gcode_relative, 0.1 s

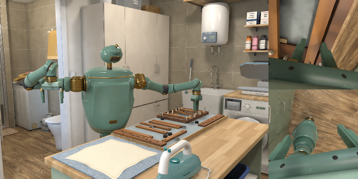R 267 -420 212, 0 0 -100, -50 -87 0, 110. L 201 696 51, 0 0 -100, -49 87 0, 36. Base. Camera 1829 -498 497, -92 37 -14, 37 93 0

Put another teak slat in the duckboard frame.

T2 G91 G1 X14.8 Y-16.5 Z8.3 A0.0 B0.0 C3.2 S35.8
